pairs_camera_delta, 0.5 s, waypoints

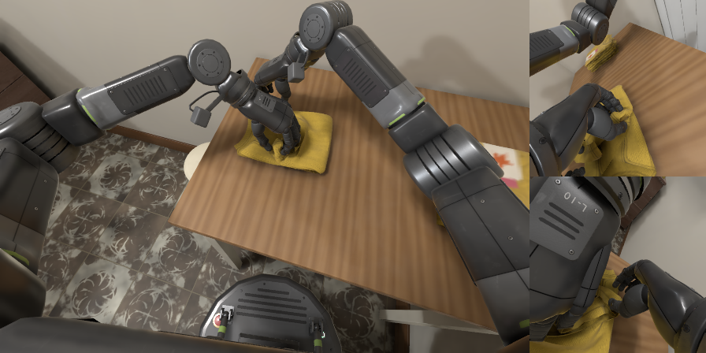R 21 -178 590, 9 51 85, -92 -29 27, 22, tips 15 28 124, 21 65 125, 4 66 125, -13 66 121, -27 68 109. L 27 -65 530, 14 51 85, -95 -16 26, 21, tips 15 -28 125, 21 -65 126, 4 -65 125, -13 -65 121, -28 -67 110. Base. Camera 477, -2 -49 -87

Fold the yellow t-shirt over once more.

R: position x=+11 y=-13 z=-29 rotation rx=+1.6 ry=-3.5 rz=+1.9 grip=+18 thumb thumb_x=+0 thumb_y=-9 thumb_z=+0 index index_x=+0 index_y=+9 index_z=+0 middle middle_x=+0 middle_y=+8 middle_z=+0 ring ring_x=+0 ring_y=+9 ring_z=+0 little little_x=+0 little_y=+9 little_z=+0 | L: position x=+9 y=-11 z=-31 rotation rx=+1.7 ry=-6.1 rz=+3.4 grip=+16 thumb thumb_x=+0 thumb_y=+7 thumb_z=+0 index index_x=+0 index_y=-7 index_z=+0 middle middle_x=+0 middle_y=-8 middle_z=+0 ring ring_x=+0 ring_y=-7 ring_z=+0 little little_x=+0 little_y=-8 little_z=+0 | base forward=+0 left=+0 turn_left=+0.0
